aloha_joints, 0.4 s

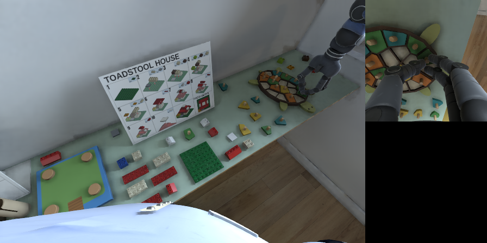R joints 112 46 -127 89 -70 15 -93, 831 -443 53, 0 0 -100, -73 -68 0, 0, tips 0 -12 176, 15 14 179, -15 5 176. Torso joints 605. Base. Camera 127 9 610, 56 13 -82, 22 -97 -1
[1.962, 0.806, -2.220, 1.551, -1.220, 0.269, -1.619, 0.00, 0.000, -0.012, 0.176, 0.015, 0.014, 0.179, -0.015, 0.005, 0.176, 0.605, 0.000, 0.000, 0.000]

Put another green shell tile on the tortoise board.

[1.958, 0.807, -2.220, 1.551, -1.217, 0.266, -1.619, 0.00, 0.000, -0.007, 0.174, 0.015, 0.004, 0.175, -0.015, 0.005, 0.176, 0.605, 0.000, 0.000, 0.000]
